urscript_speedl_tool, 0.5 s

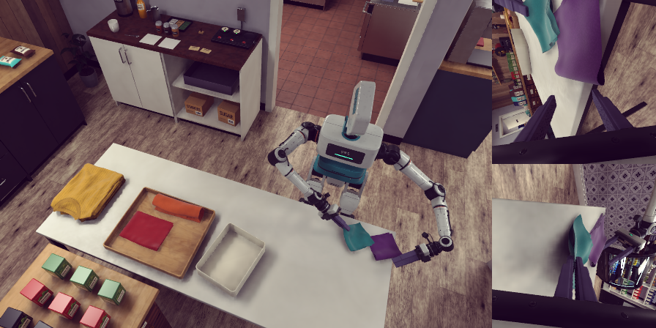R 549 1681 927, 72 55 -43, 47 -84 -28, 5. L 773 1698 736, -86 48 -17, 47 88 9, 73. Base. Camera 1721, 0 77 64, 100 1 0

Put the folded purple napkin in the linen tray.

speedl(in_tool([0.000, 0.000, 0.000, 0.00, 0.00, 0.00]), a=5) # right
rq_move(242) # right
speedl(in_tool([0.078, 0.036, -0.032, 0.02, 0.02, 0.00]), a=5) # left
rq_move(124) # left
set_base([0.000, 0.000, 0.000])
